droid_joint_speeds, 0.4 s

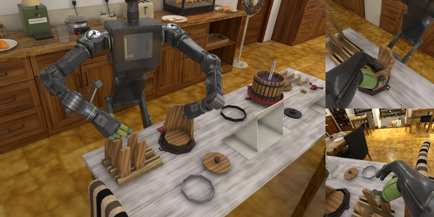R joints 66 51 -57 71 112 -60 8, 589 -229 1051, -20 68 -71, 97 26 -3, 34, tips 15 23 124, 23 71 126, 6 71 125, -10 40 66, -21 39 60. L joints 74 21 -83 52 113 -109 -62, 439 165 939, -53 38 -75, 38 90 18, 8, tips 15 -35 125, 21 -58 122, 4 -57 120, -10 -40 66, -21 -39 60. Torso joints 467. Base. Camera 1362 -444 1679, -75 36 -55, 41 91 4

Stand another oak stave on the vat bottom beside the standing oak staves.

[0.00, 0.00, 0.00, 0.00, 0.00, 0.00, 0.00, 0.65, 0.000, 0.000, 0.000, 0.000, 0.000, 0.000, 0.000, 0.000, 0.000, 0.000, 0.000, 0.000, 0.000, 0.000, 0.000, -0.04, -0.02, 0.00, -0.03, -0.03, 0.03, -0.04, 1.00, 0.000, 0.000, 0.000, 0.000, 0.000, 0.000, 0.000, 0.000, 0.000, 0.000, 0.000, 0.000, 0.000, 0.000, 0.000, 0.000, 0.000, 0.000, 0.000]
